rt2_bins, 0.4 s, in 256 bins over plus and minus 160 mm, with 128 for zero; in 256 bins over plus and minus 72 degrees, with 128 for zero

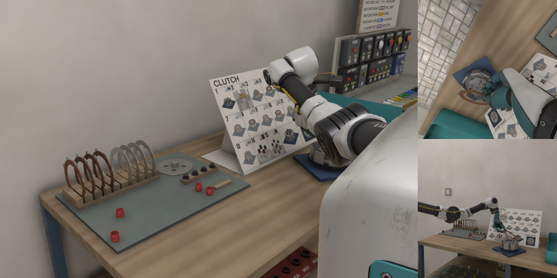R 379 -765 145, -23 -82 -52, 14 50 -85, 0, tips 14 41 124, 25 52 125, 6 54 126, -10 43 56, -22 42 51. Base. Camera 31 244 512, 56 -74 -37, -80 -60 -1

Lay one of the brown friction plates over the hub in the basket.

0 126 128 113 124 119 127 255 129 128 128 128 128 128 128 128 128 128 128 128 128 128 128 128 128 128
